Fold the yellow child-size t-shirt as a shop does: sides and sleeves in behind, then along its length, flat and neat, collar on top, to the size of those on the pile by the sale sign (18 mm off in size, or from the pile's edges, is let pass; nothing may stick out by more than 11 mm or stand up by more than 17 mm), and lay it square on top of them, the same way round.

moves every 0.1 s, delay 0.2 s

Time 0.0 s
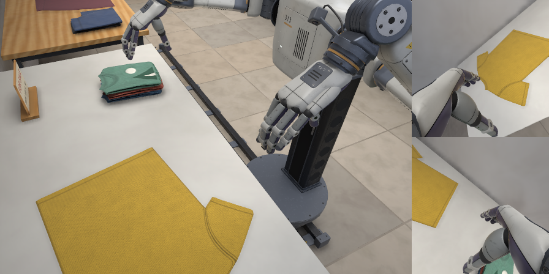C542 R457599449500600500409500458096t515488623i521606624m504606625r487607622l472604602e476585535 L536591350500600500591500542096t515512623i521394624m504394625r487393622l472396602e622593350

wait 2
R502501498499500498500
R504503496497500496500
R507505494495500493500
R511507492493500491500e500505503
R514508490491500488500e500505504 Le500499499
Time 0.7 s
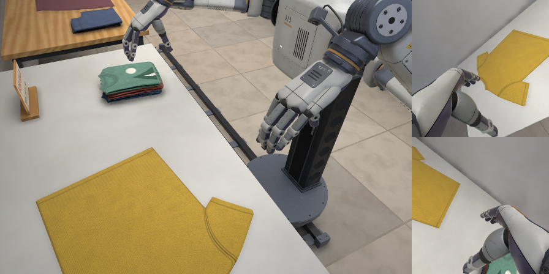C542 R458600447506600496409503458096t515488623i521606624m504606625r487607622l472604602e476587535 L536591350500600500591500542096t515512623i521394624m504394625r487393622l472396602e622593350

R518507488489501484500e499511503
R521507486487502481500e499513503 Le502498500
R525506484486502478500e499515504
R527503484485503474500e500517506
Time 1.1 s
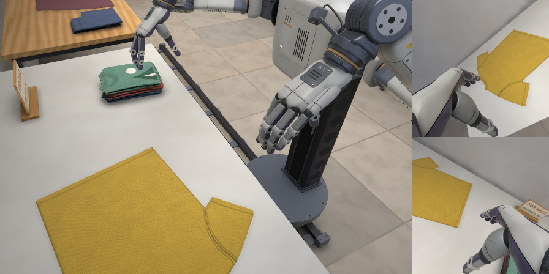C542 R465603442523596483411514457096t515488623i521606624m504606625r487607622l472604602e476589536 L536590350500600500591500542096t515512623i521394624m504394625r487393622l472396602e623592350

R529497484484504470500e500515505
R530494486484505467500e501520508
R529487487483507463500e501520506
R527480489484508459500e502521508
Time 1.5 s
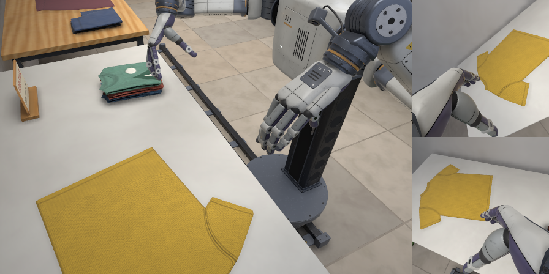C542 R478602435556574462419538456096t515488623i521606624m504606625r487607622l472604602e476595538 L536591350500600500591500542096t515512623i521394624m504394625r487393622l472396602e622593350

R523474492485508455500e503524508
R517467495486508451500e504523508
R509463499488508447500e505525510
R499459504489508444500e506525511
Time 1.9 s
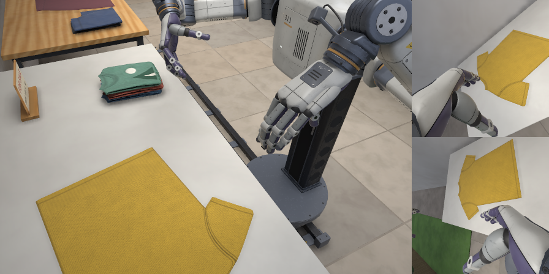C542 R491589429580512441453573450096t515488623i521606624m504606625r487607622l472604602e477606542 L536591350500600500591500542096t515512623i521394624m504394625r487393622l472396602e622593350

R488458508491508441500e507526512
R477460513492506438500e508526512
R466464518493504436500e509526511
R455470522494501435500e511526513
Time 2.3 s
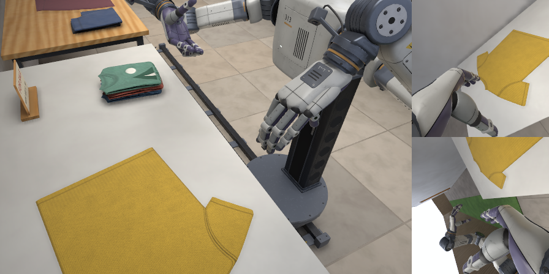C542 R488571431559451436507582443096t515488623i521606624m504606625r487607622l472604602e479614545 L536591350500600500591500542096t515512623i521394624m504394625r487393622l472396602e623593350

R447479525494499433500e512526513
R440489526494496432500e512524512
R439496519494494432500e509518507
R441500505495493431500e504509499
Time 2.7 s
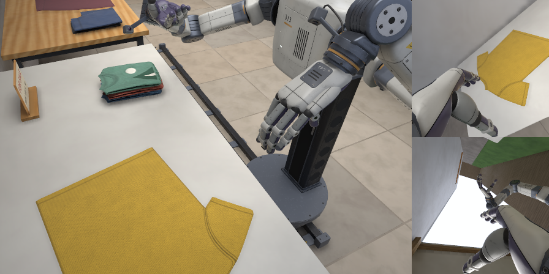C542 R462558442482421442573529438096t515488623i521606624m504606625r487607622l472604602e484626552 L536591350500600500591500542096t515512623i521394624m504394625r487393622l472396602e623593350

R448506490496492433500e499502490
R457514481497490434500
R466525476499489436500
R476533474500489437500
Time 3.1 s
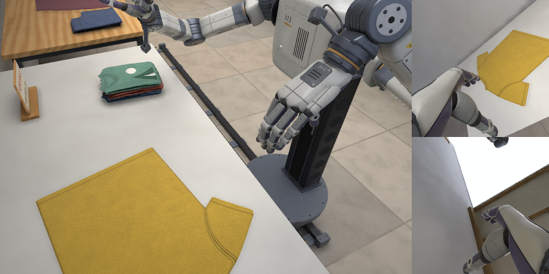C542 R438562440429465439569450448096t515488623i521606624m504606625r487607622l472604602e484627550 L536591350500600500591500542096t515512623i521394624m504394625r487393622l472396602e623593350

R486540473502490438500
R497543471504491441500
R508547467507493446500
R517549462512495453500e494488475
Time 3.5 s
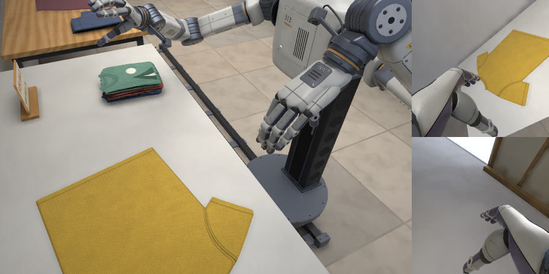C542 R431581429438531428511412453096t515488623i521606624m504606625r487607622l472604602e482624544 L536591350500600500591500542096t515512623i521394624m504394625r487393622l472396602e622593350

R521549460517498462500e493482472
R523546464520502469500e492475470
R523543472522505474500e494474471
R521539482521507478500e496475473
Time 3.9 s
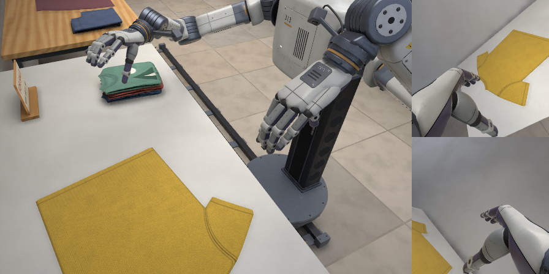C542 R440603413471574439464433436096t515488623i521606624m504606625r487607622l472604602e479617533 L536591350500600500591500542096t515512623i521394624m504394625r487393622l472396602e622593350

R518534489520509482500e498476476
R516530495519510485500e499477478
R514525499518511488500e499475479
R511520503517511491500e500477482
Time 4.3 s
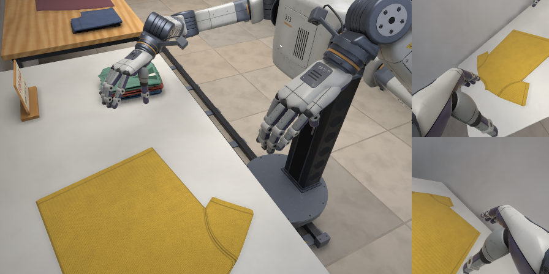C542 R449619409490593466441467427096t515488623i521606624m504606625r487607622l472604602e478607522 L536591350500600500591500542096t515512623i521394624m504394625r487393622l472396602e623593350

R508515505515511493500e502482483
R507512506513510494500e502483486
R505509507511509496500e502486489
R504506506509508497500e502488491
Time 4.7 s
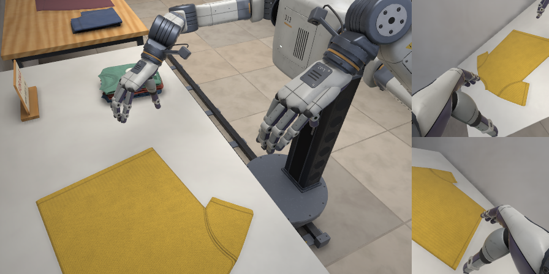C542 R453626411497599486428488432096t515488623i521606624m504606625r487607622l472604602e478601517 L536590350500600500591500542096t515512623i521394624m504394625r487393622l472396602e622593350

R502503505507506498500
R502504504505504499500
R501501502503503500500
R500501501
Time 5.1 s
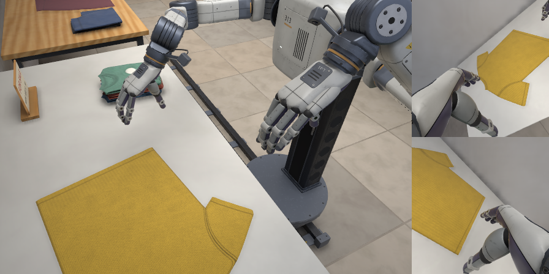C542 R455629414500600498421499439096t515488623i521606624m504606625r487607622l472604602e479596513 L536591350500600500591500542096t515512623i521394624m504394625r487393622l472396602e622594350

hold
hold
hold
R500502500t500509501i500491501m500490500r500491500l500493504 L498504501t500491501i500509501m500509500r500510500l500507504
R500505500t500512501i500488501m500488500r500488500l500491505 L496508502500499500500t500489501i500512501m500512500r500512500l500509505
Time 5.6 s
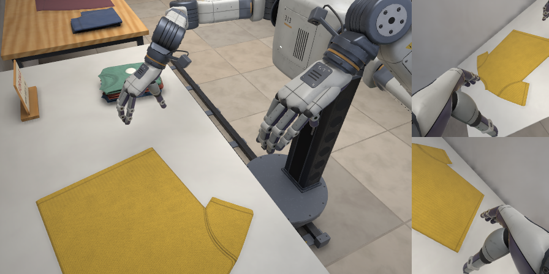C542 R455629414500600500420500441096t515488623i521606624m504606625r487607622l472604602e479595511 L536591350500600500591500542096t515512623i521394624m504394625r487393622l472396602e622594350

R499507500t500513501i500486501m500488500r500488500l501491504 L494512503500498500500t500487501i500513501m500512500r500512500l500509504
R499508500t500512500i500489500m500488500r500488500l501490504 L493514503500498500500t500488500i500511500m500512500r500512500l501510504
R499509499t500512500i500489500m500488500r500488500l500492503 L493518504500498500500t500488500i500511500m500512500r500512500l501508503
R499510499t500512500i500490500m500488500r500488500l500483502 L492520504500498500500t500488500i500510500m500512500r500512500l500516502
